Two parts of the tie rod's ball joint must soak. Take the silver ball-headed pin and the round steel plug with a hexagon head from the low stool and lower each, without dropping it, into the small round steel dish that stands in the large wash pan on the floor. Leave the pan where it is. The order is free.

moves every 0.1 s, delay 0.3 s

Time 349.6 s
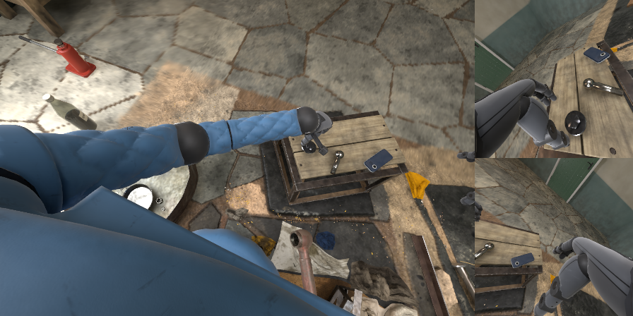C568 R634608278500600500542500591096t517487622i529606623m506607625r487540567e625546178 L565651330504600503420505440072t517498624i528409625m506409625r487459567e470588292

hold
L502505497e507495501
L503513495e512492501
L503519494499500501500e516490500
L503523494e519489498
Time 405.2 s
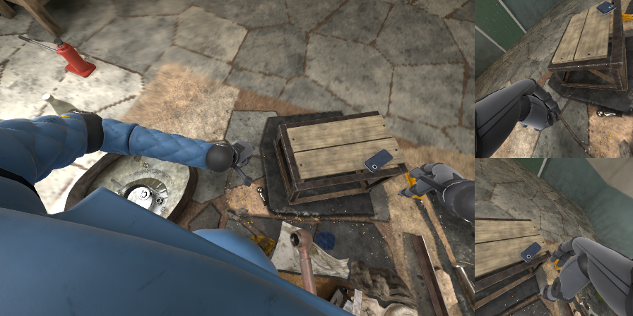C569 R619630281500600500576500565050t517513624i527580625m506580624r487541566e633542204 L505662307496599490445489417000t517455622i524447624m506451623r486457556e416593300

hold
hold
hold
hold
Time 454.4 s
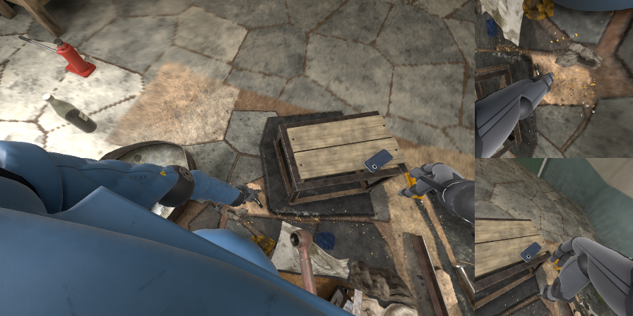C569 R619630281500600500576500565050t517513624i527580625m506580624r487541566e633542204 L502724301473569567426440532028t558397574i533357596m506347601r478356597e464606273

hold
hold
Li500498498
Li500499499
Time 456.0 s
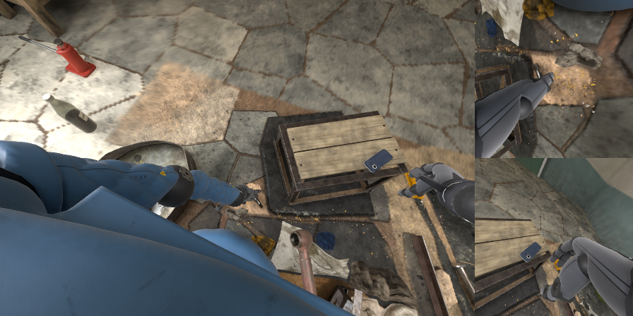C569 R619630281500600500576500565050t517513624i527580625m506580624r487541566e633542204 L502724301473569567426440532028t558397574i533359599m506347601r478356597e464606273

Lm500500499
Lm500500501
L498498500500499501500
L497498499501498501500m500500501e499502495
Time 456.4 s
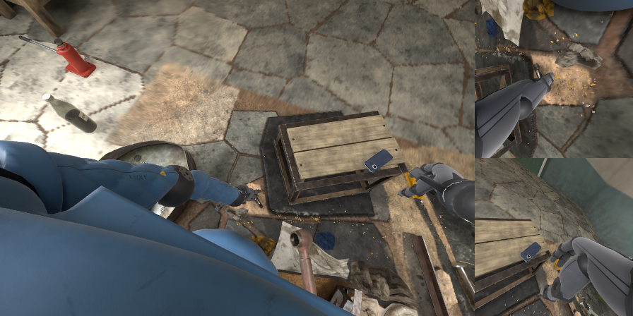C569 R619630281500600500576500565050t517513624i527580625m506580624r487541566e633542204 L502724301473569567426440532027t558397574i533359599m506347601r478356597e464606273

L496497498501498501500i500499498m500502502e496503497
L494497499501498501500i500499497m500503503e497501498
L494497499501498502500i500498497m500503502e498501497
L494497498501498502500i500498496m500501500e498502498
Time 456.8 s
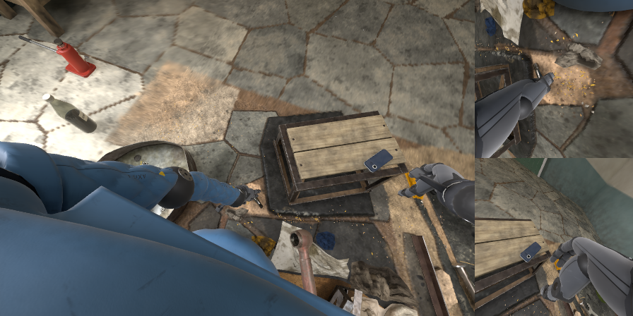C569 R619630281500600500576500565050t517513624i527580625m506580624r487541566e633542204 L501723300470568567426439530028t558397574i533359599m506346601r478356597e463606273

L494497497501497502500i500497495m500500499e497502498
L493497497502497502500i500497495e497502497
L493497496502498502500i500497495m500499500e497502497
L493497496501498502500i500498495m500499500e497501496
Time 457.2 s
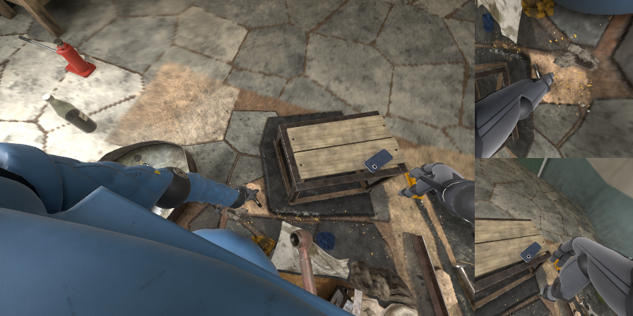C569 R619630281500600500576500565050t517513624i527580625m506580624r487541566e633542204 L499723300466567566426437526028t558397574i533359599m506347600r478356597e461607273

L492497496501498503500i500498494m500501502e498501495
L493497496502498503500i500501498e499502495
L494496496502497503500i500500499e499502495
L494497496502497502500i500498500m500503504
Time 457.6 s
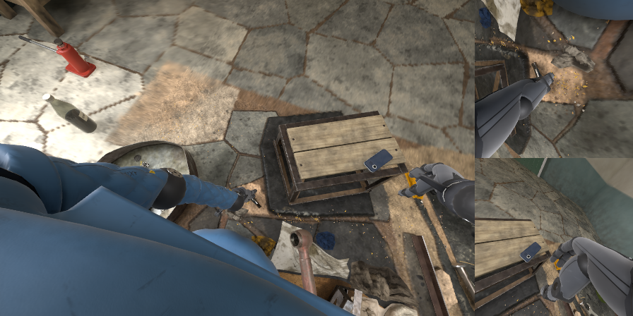C569 R619630281500600500576500565050t517513624i527580625m506580624r487541566e633542204 L496722298462565566427435522030t558397574i533357595m506344598r478356597e459608272

L494497496502498502500i500498500m500504504
L493497496501498502500i500501503
L493497496501497503500m500503503
L494497496502497503500m500503503
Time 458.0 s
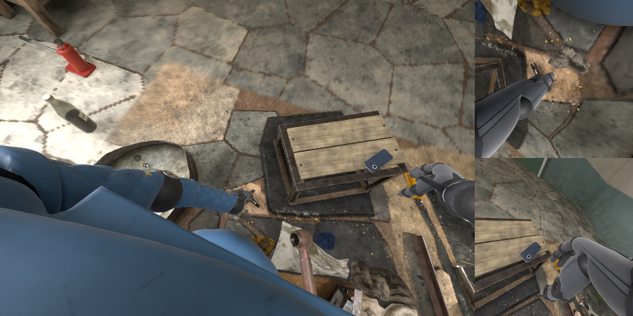C569 R619630281500600500576500565050t517513624i527580625m506580624r487541566e633542204 L494721296458562566428433517030t558397574i534355593m506345600r478356597e457609271

L494497496502497502500m500504504
L492498497501498502500
L493498497501498502500m500504504
L496498497501498502500
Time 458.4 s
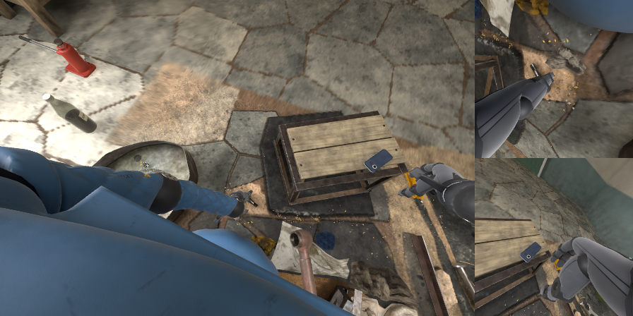C569 R619630281500600500576500565050t517513624i527580625m506580624r487541566e633542204 L491721295453560565429431512028t558397574i533357597m506348602r478356597e456609270

hold
hold
L498498500m500501502
hold
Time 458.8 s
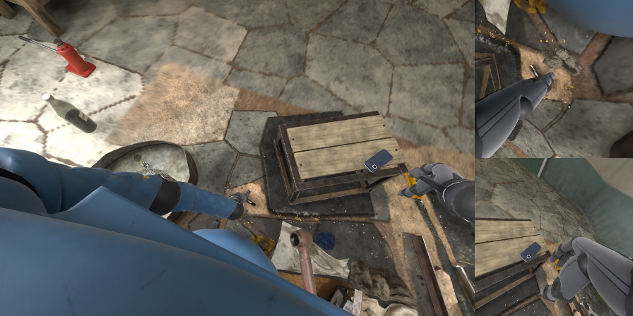C569 R619630281500600500576500565050t517513624i527580625m506580624r487541566e633542204 L490721294450558565430429510027t558397574i533357597m506350604r478356597e456609269

Lm500500501
Lm500499499
hold
Lm500499499
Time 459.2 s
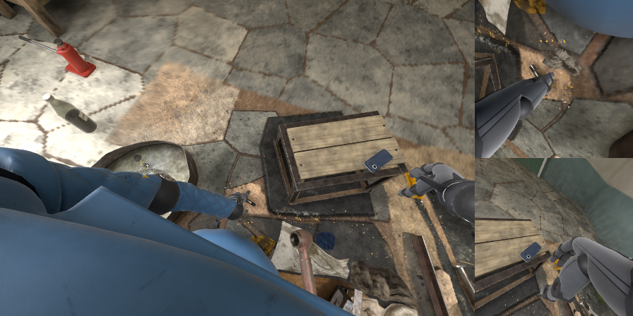C569 R619630281500600500576500565050t517513624i527580625m506580624r487541566e633542204 L489720294450558564430429510027t558397574i533357597m506349604r478356597e455609269

Li500500499m500499498
Lm500498498
hold
Li500501501
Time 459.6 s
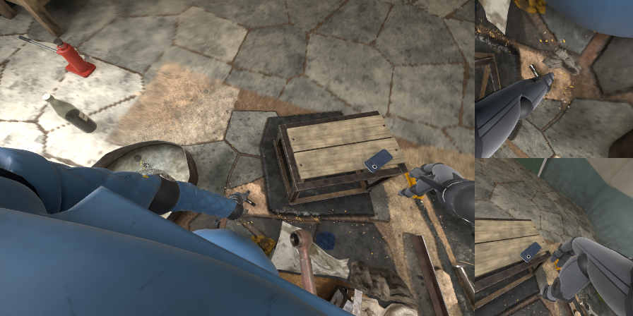C569 R619630281500600500576500565050t517513624i527580625m506580624r487541566e633542204 L489720294450558564430429510028t558397574i533357596m506348603r478356597e455609270

Li500500501m500498498
Lm500499499
Li500501502m500500499
Li500501501m500501501
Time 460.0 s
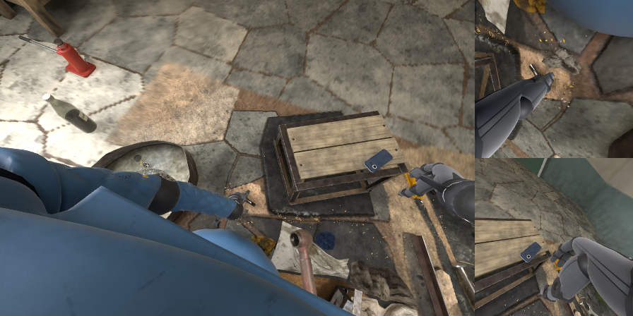C569 R619630281500600500576500565050t517513624i527580625m506580624r487541566e633542204 L489720294450558565430429510028t558397574i533357596m506348602r478356597e456609269

Lm500500499
Lm500497496
hold
Lm500497496
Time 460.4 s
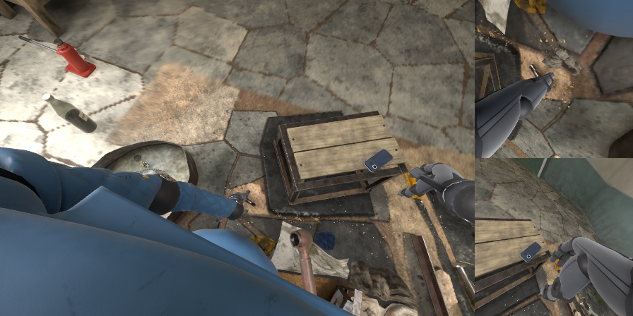C569 R619630281500600500576500565050t517513624i527580625m506580624r487541566e633542204 L489720294450558564430429510028t558397574i533357596m506349603r478356597e456609269

hold
Li500501501
Lm500498498
Lm500499498
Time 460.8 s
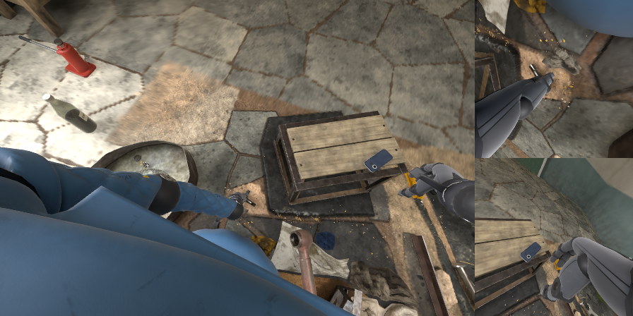C569 R619630281500600500576500565050t517513624i527580625m506580624r487541566e633542204 L489720294450558564430429509028t558397574i533357596m506347601r478356597e456609269

hold
hold
Li500501501m500499499
Lm500498498
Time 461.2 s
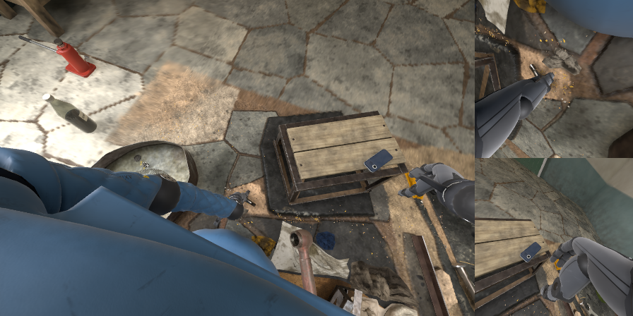C569 R619630281500600500576500565050t517513624i527580625m506580624r487541566e633542204 L489720294450558564430429509028t558397574i533357596m506348601r478356597e456609269

hold
Li500501501m500498499
hold
Li500501502
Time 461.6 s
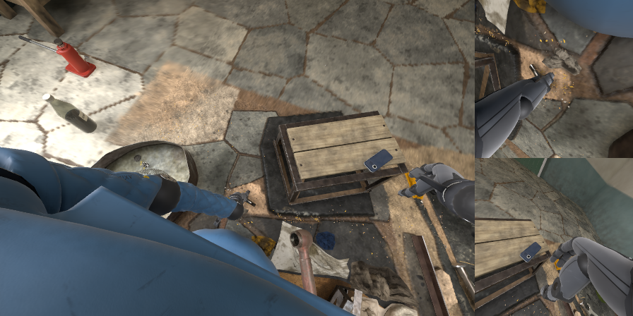C569 R619630281500600500576500565050t517513624i527580625m506580624r487541566e633542204 L489720294450558564430429509028t558397574i533357596m506348601r478356597e456609269

Lm500497497
hold
Lm500497496
Li500502502
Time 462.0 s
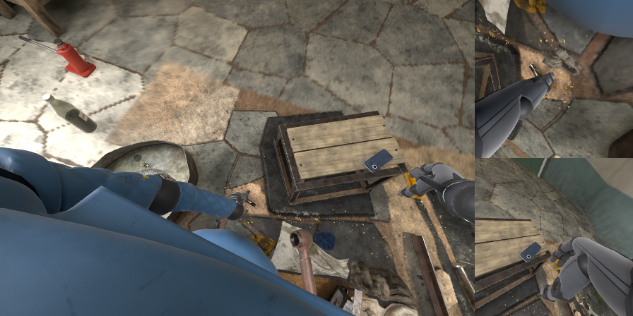C569 R619630281500600500576500565050t517513624i527580625m506580624r487541566e633542204 L489720294450558564430429510028t558397574i533357597m506347602r478356597e456609269

hold
Lm500498497
Li500500499m500497495
Li500500499
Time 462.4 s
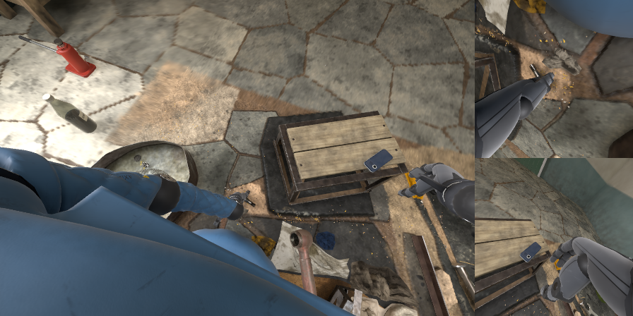C569 R619630281500600500576500565050t517513624i527580625m506580624r487541566e633542204 L489720294450558564430429510028t558397574i533358597m506347602r478356597e456609269

hold
Li500501501m500496494
Li500500501m500497496
L498499499500499500500m500497495
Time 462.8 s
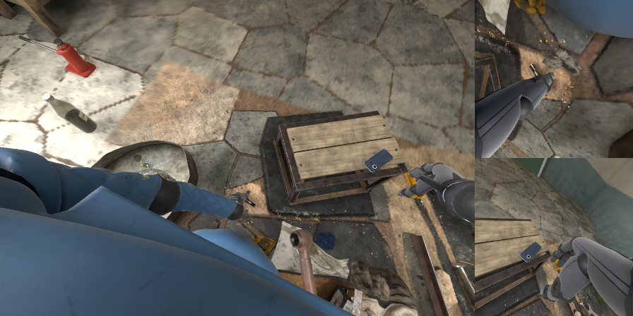C569 R619630281500600500576500565050t517513624i527580625m506580624r487541566e633542204 L489720294450558564430429510028t558397574i533358596m506347602r478356597e456609269

L496499498500497500500i500501501m500497494
L495499497500496500500i500501501m500497495
L495499498500496501500m500497494
L495499498500496501500m500498495
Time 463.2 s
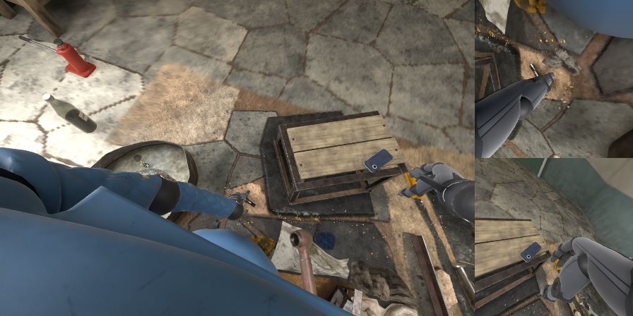C569 R619630281500600500576500565050t517513624i527580625m506580624r487541566e633542204 L489721293449558563430429508029t558397574i533357596m506347601r478356597e456609269

L495500498500496501500m500497493
L493500498499496501500
L493499497499496501500m500497492
L493498497500496502500m500500497
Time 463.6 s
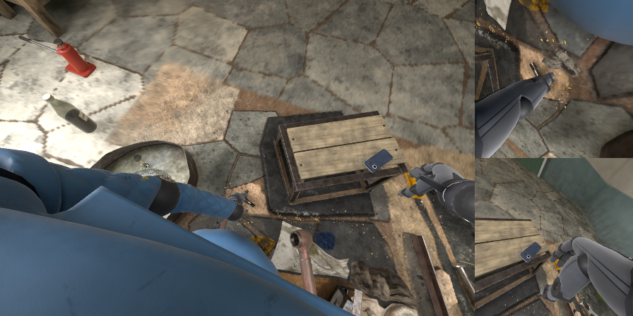C569 R619630281500600500576500565050t517513624i527580625m506580624r487541566e633542204 L487721292445558560429429504030t558397574i533357596m506344598r478356597e456610268

L494497497500496501500m500501501
L493498497500495501500m500502504
L492499498500495501500m500502505
L492499497499496501500i500501501m500503506
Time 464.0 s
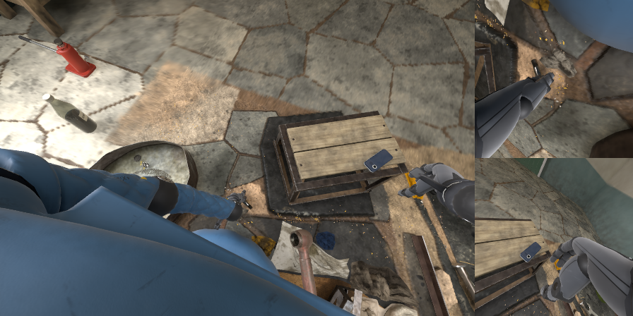C569 R619630281500600500576500565050t517513624i527580625m506580624r487541566e633542204 L484721290441558555430429500031t558397574i533357596m506342592r478356597e454610268

L490499498499496501500m500504507
L490499498500495501500m500507508
L490499499500495501500m500506507
L491498498499496500500m500505506
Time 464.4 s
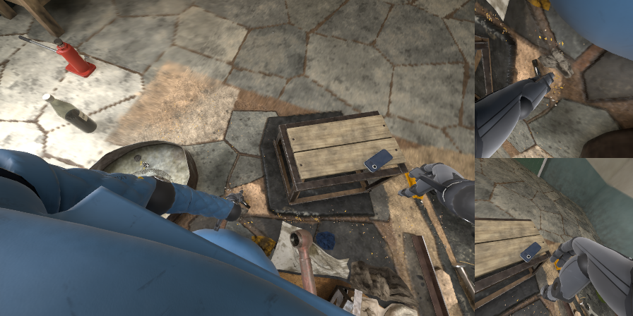C569 R619630281500600500576500565050t517513624i527580625m506580624r487541566e633542204 L481721289437559550430428496030t558397574i533358597m506342594r478356597e452610269

L490498498499496500500i500499499m500502504
L489499498499496501500m500502503
L489499497499496501500i500499499m500501501
L488499497499495501500m500503503
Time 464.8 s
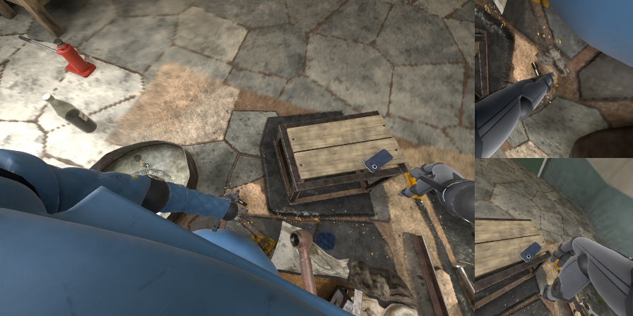C569 R619630281500600500576500565050t517513624i527580625m506580624r487541566e633542204 L477721288433559545431428492028t558397574i533358598m506346600r478356597e448611269

L488498497500496500500
L487498497500497501500
L487498497499497501500m500503504
L488499498499496501500
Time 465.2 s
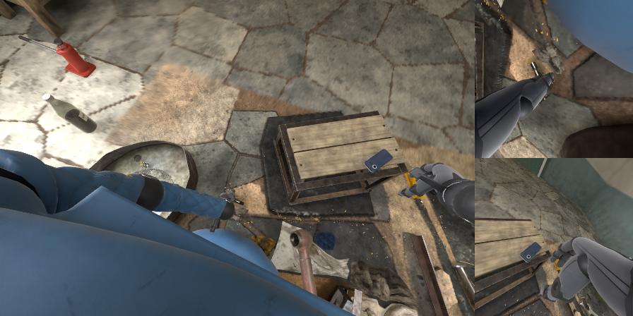C569 R619630281500600500576500565050t517513624i527580625m506580624r487541566e633542204 L472721287431560540431428488028t558397574i533357596m506347600r478356597e444611270

L487499498500497501500m500503504
L488498498500497501500m500501502
L487498498500497502500
L487498499500498502500
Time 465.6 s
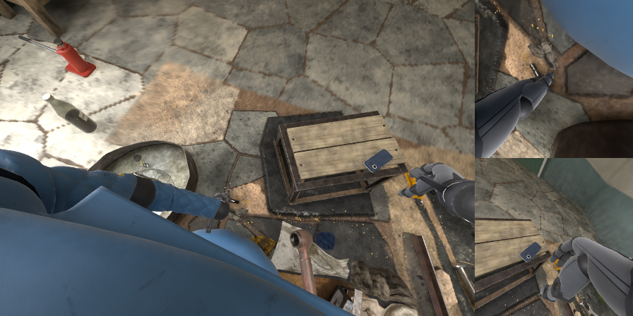C569 R619630281500600500576500565050t517513624i527580625m506580624r487541566e633542204 L466721286428559536433427485028t558397574i533357596m506348603r478356597e440611270

L487498499m499500500
L486498499500499501500
L487498499500498502500
L487498501
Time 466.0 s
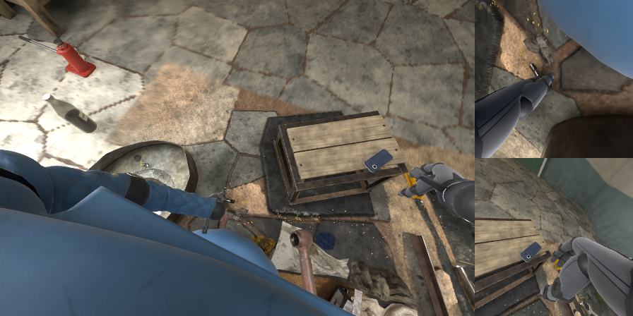C569 R619630281500600500576500565050t517513624i527580625m506580624r487541566e633542204 L461720285426558534435426484028t558397574i533357596m506348603r478356597e435611271

L488498501500500502500m500500499
L487498502
L487498502501500501500
L487499503501501502500m500501501
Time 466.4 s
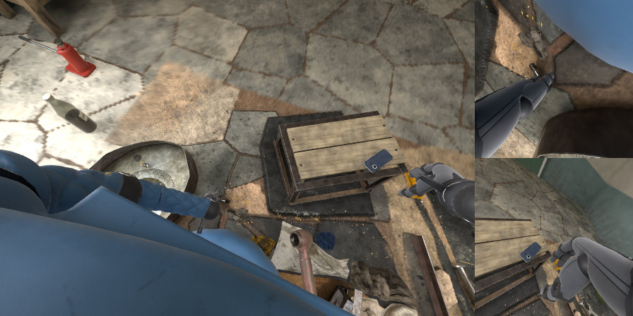C569 R619630281500600500576500565050t517513624i527580625m506580624r487541566e633542204 L455720285424556533437425483028t558397574i533357596m506347602r478356597e432610271

L488499502m500502502
L486498503500501502500
L487498503500501502500m500502503
L491498502i500501501m500501501
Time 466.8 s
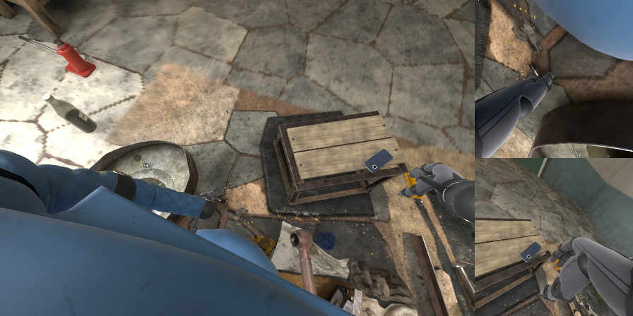C569 R619630281500600500576500565050t517513624i527580625m506580624r487541566e633542204 L450719286423555534438424483029t558397574i533357596m506347601r478356597e428610272

L496499501501500501500m500501501
Li500501501
L500499500i500501501m500501502
hold
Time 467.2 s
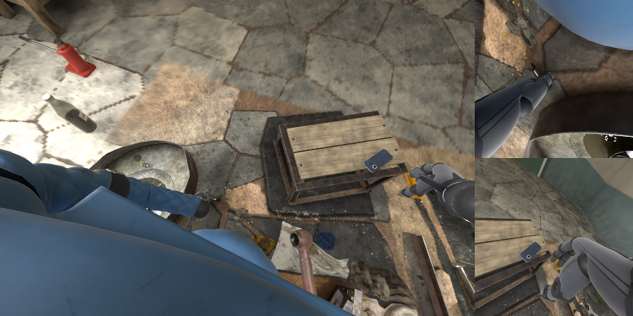C569 R619630281500600500576500565050t517513624i527580625m506580624r487541566e633542204 L446719287423553535439422483028t558397574i533357596m506348602r478356597e426609272

Lm500500501
Lm500499499
Li500500501
Lm500501501
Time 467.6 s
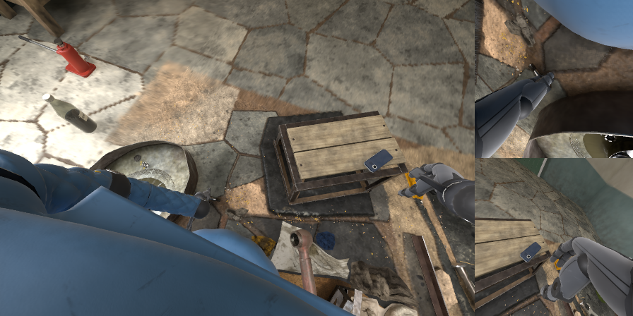C569 R619630281500600500576500565050t517513624i527580625m506580624r487541566e633542204 L446719287423553535439422483027t558397574i533358597m506348603r478356597e426609272

Lm500499499
Lm500499498
hold
Lm500499498
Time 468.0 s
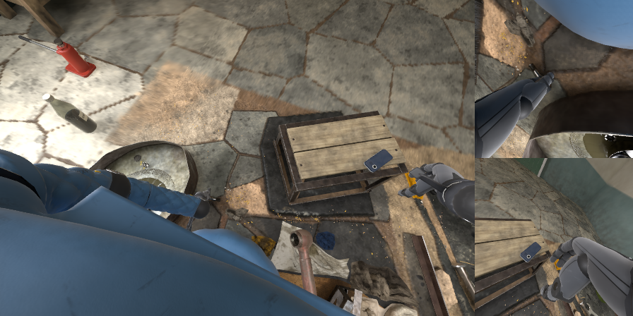C569 R619630281500600500576500565050t517513624i527580625m506580624r487541566e633542204 L446719287423553535439422483028t558397574i533357597m506348603r478356597e426609272

Li500500499
Lm500499499
hold
hold
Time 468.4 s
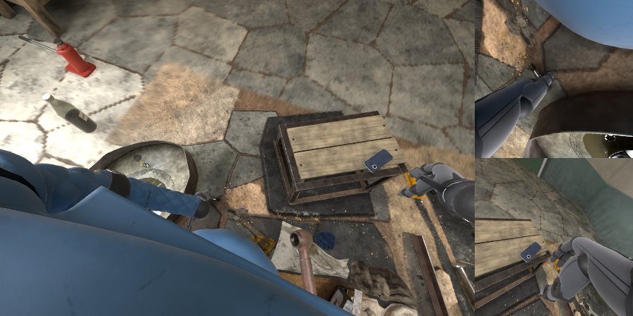C569 R619630281500600500576500565050t517513624i527580625m506580624r487541566e633542204 L446719287423553535439422483028t558397574i533357597m506348602r478356597e426609272

hold
Li500499498m500498498
Li500499497
Li500499497
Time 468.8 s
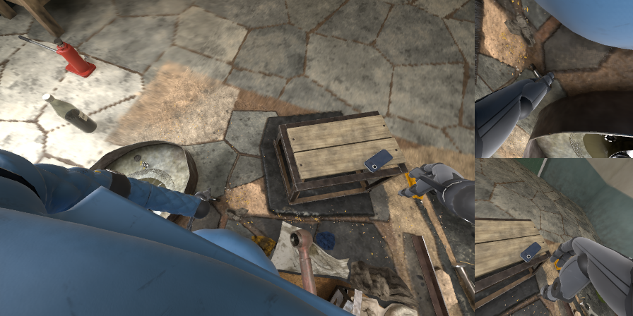C569 R619630281500600500576500565050t517513624i527580625m506580624r487541566e633542204 L446719287423553535439422483027t558397574i533358598m506348602r478356597e426609272

Li500499497m500498497
Li500499496
Li500498495m500497497
Li500498494m500498498
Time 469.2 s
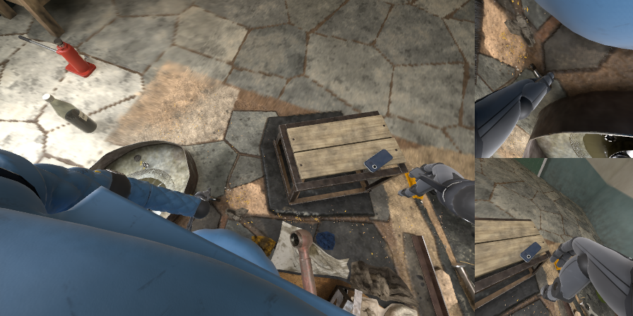C569 R619630281500600500576500565050t517513624i527580625m506580624r487541566e633542204 L446719287423553535439422483027t558397574i533358598m506348602r478356597e426609272

Li500498495m500498498
Li500499498
Li500499500
hold
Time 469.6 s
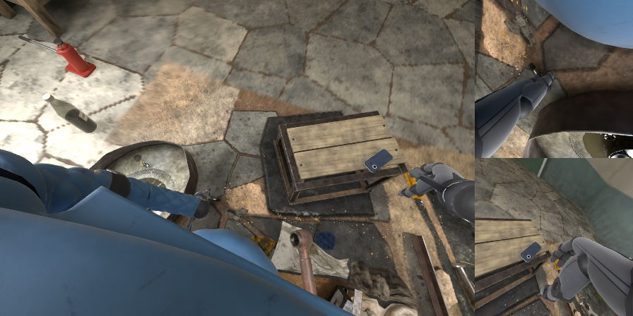C569 R619630281500600500576500565050t517513624i527580625m506580624r487541566e633542204 L445719287422553535440422483029t558397574i533357593m506346601r478356597e426609272

hold
Li500500501
hold
hold
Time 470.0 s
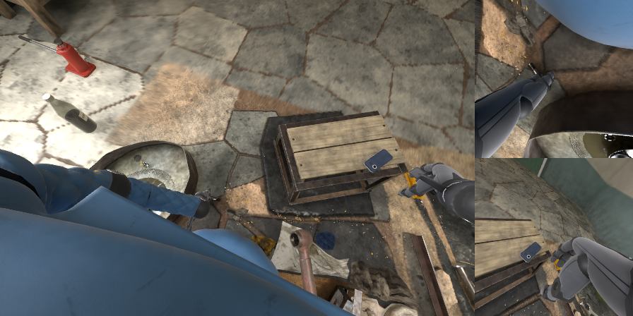C569 R619630281500600500576500565050t517513624i527580625m506580624r487541566e633542204 L446719287422553535440422483029t558397574i533357594m506346601r478356597e426609272

Li500500501
hold
Li500499499
Li500501501
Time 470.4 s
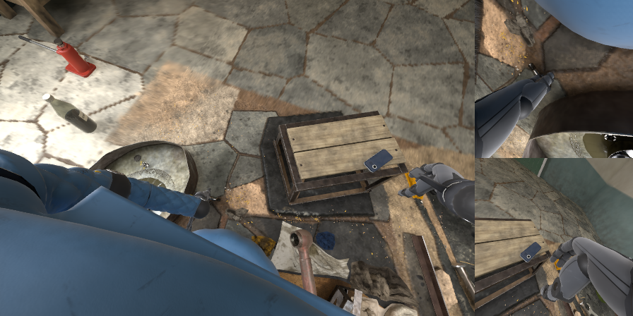C569 R619630281500600500576500565050t517513624i527580625m506580624r487541566e633542204 L446719287423553535439422483029t558397574i533357595m506347601r478356597e426609272

hold
hold
Li500501502
hold
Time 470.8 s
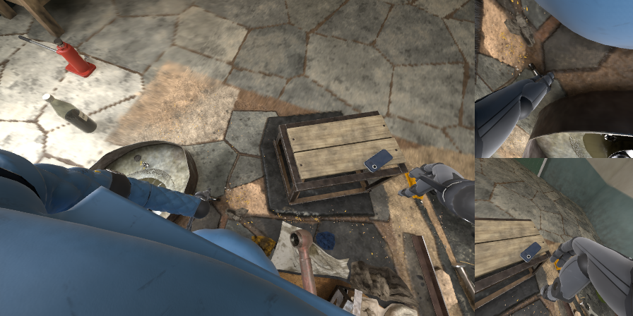C569 R619630281500600500576500565050t517513624i527580625m506580624r487541566e633542204 L446719287423553535439422483029t558397574i533357595m506347601r478356597e426609272

hold
Lm500498497
hold
Lm500499497
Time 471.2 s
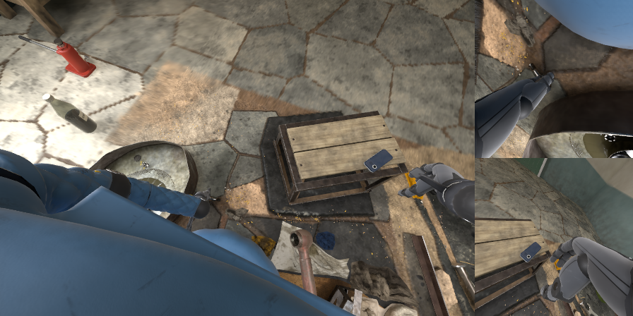C569 R619630281500600500576500565050t517513624i527580625m506580624r487541566e633542204 L446719287423553535439422483029t558397574i533357596m506347602r478356597e426609272

L500499500
Li499500500m500499498
Lm500496496
hold
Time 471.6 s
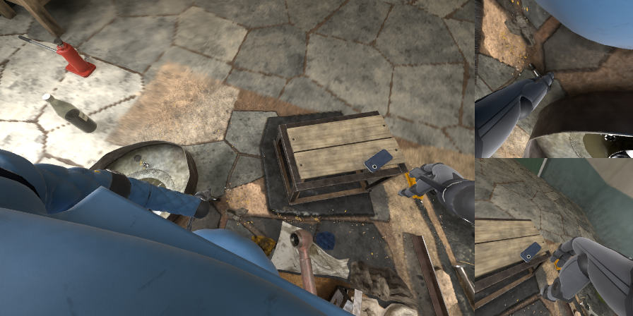C569 R619630281500600500576500565050t517513624i527580625m506580624r487541566e633542204 L446719287423553535439422483028t558397574i533357596m506348601r478356597e426609272

hold
Lm500498498
Li499501501m500499500
hold
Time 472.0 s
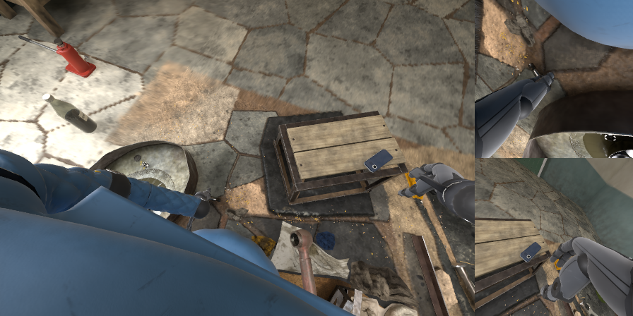C569 R619630281500600500576500565050t517513624i527580625m506580624r487541566e633542204 L446719287423553535439422483029t558397574i533356595m506347601r478356597e426609272

Li499502501m500499499
Li499502501
hold
Li500500501
